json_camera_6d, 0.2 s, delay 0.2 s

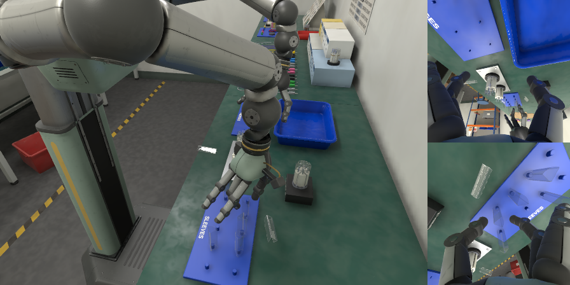R 79 136 659, -6 85 53, -83 25 -50, 39, tips 0 -29 145, 23 99 133, 0 28 147, -23 103 129. L 184 -103 931, -20 93 30, 80 33 -50, 105, tips 0 62 145, 23 -102 129, 0 -61 147, -23 -102 129. Base. Camera 568, -3 -81 -58
{"right": {"position": [0.079, 0.136, 0.659], "rotation": [0.556, 0.469, -0.685, -0.829, 0.255, -0.498], "gripper": 0.039, "thumb": [0.000, -0.029, 0.145], "index": [0.023, 0.099, 0.133], "middle": [0.000, 0.028, 0.147], "ring": [-0.023, 0.103, 0.129]}, "left": {"position": [0.184, -0.103, 0.931], "rotation": [0.562, -0.141, 0.815, 0.803, 0.329, -0.496], "gripper": 0.105, "thumb": [0.000, 0.062, 0.145], "index": [0.023, -0.102, 0.129], "middle": [0.000, -0.061, 0.147], "ring": [-0.023, -0.102, 0.129]}, "base": [0.000, 0.000, 0.000]}

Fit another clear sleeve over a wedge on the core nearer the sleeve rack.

{"right": {"position": [0.080, 0.138, 0.658], "rotation": [0.557, 0.469, -0.685, -0.829, 0.255, -0.498], "gripper": 0.039, "thumb": [0.000, -0.029, 0.145], "index": [0.023, 0.102, 0.129], "middle": [0.000, 0.027, 0.147], "ring": [-0.023, 0.103, 0.129]}, "left": {"position": [0.184, -0.103, 0.932], "rotation": [0.562, -0.142, 0.815, 0.803, 0.329, -0.496], "gripper": 0.106, "thumb": [0.000, 0.063, 0.145], "index": [0.023, -0.102, 0.129], "middle": [0.000, -0.061, 0.147], "ring": [-0.023, -0.102, 0.129]}, "base": [0.000, 0.000, 0.000]}
